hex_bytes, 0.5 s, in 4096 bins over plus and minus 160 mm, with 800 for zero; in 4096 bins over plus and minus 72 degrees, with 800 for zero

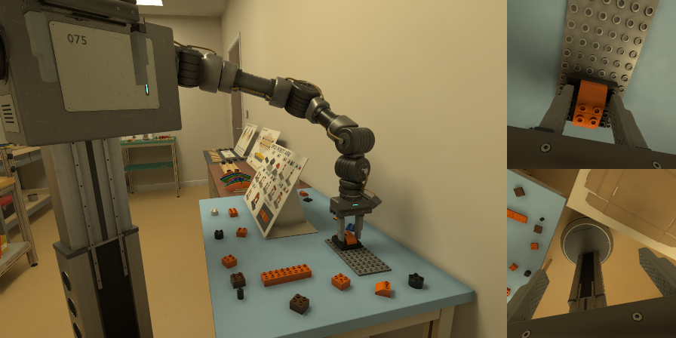R -209 -48 392, 0 100 0, -61 0 -79, 110. L 276 392 748, 1 100 -1, -98 1 -21, 44. Camera 439, -1 23 97, 100 3 0

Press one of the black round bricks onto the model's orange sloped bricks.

8008008008008008000008E276B5AB7FD86678B87E
